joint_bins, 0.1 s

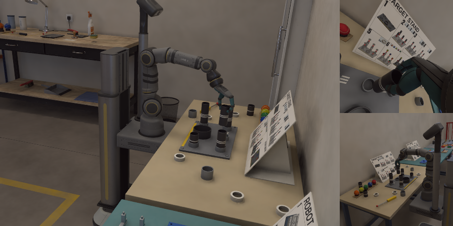R joints -14 -11 -26 106 -15 48 17, 454 -110 172, 0 -1 -100, 92 -39 0, 33, tips 14 16 104, 18 62 105, 4 61 105. Torso joints 355. Base. Camera 594 -1607 701, -25 90 -36, 96 28 5

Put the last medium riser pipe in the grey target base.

128 129 129 133 127 123 130 57 128 128 128 128 128 128 128 128 128 128 128 128 128
